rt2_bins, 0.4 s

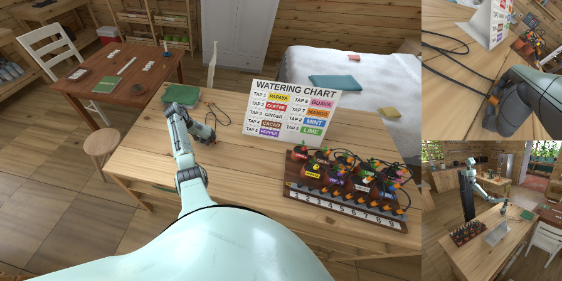R 652 195 822, 3 -2 -100, 10 -100 2, 12, tips 22 34 129, 23 79 130, 8 53 89, -14 48 79. Base. Camera 102 18 1575, 59 15 -79, 25 -97 0

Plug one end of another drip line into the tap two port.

0 128 127 126 128 128 128 228 128 128 128 128 128 128 128 128 128 128 128 128 128 128 128
